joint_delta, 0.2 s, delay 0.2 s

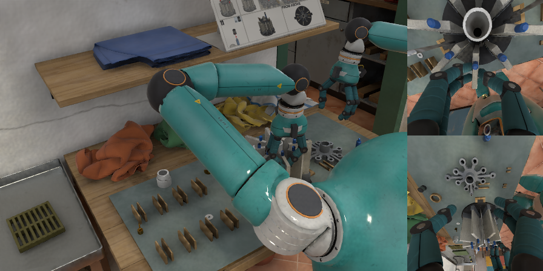R joints 98 94 -48 117 118 -90 -127, 428 -251 188, 0 26 -97, -100 0 0, 69, tips 0 -44 146, 12 42 147, -12 43 146. L joints 139 48 -83 122 -67 81 -12, 341 11 155, 2 3 -100, -39 -92 -3, 4, tips 0 11 145, 12 -10 146, -12 -10 146. Torso joints 380. Base. Camera -257 574 753, 74 -41 -53, -51 -86 -6

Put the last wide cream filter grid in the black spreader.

R500500500500500500500501t500500500i500501500 L500500500500500500500509t500504500i500496500m500496500
